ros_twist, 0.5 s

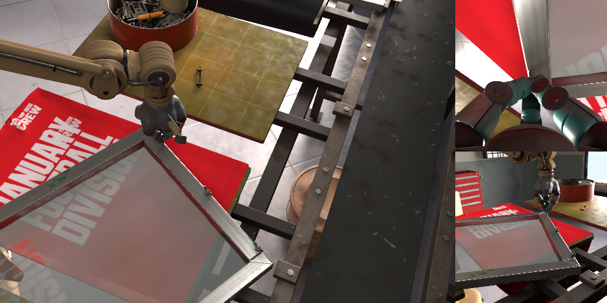R 732 -159 71, 0 0 -100, -92 38 0, 1, tips 0 -10 117, 10 6 120, -10 6 120. Camera 542 -850 1001, 27 52 -81, 92 -39 6

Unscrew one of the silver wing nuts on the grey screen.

twist: {linear: {x: -0.001, y: -0.001, z: 0.012}, angular: {x: 0.00, y: 0.00, z: 0.00}}
gripper: {position: 0.000}
thumb: {thumb_x: 0.000, thumb_y: 0.005, thumb_z: 0.001}
index: {index_x: -0.008, index_y: 0.001, index_z: -0.003}
middle: {middle_x: 0.010, middle_y: 0.000, middle_z: -0.005}
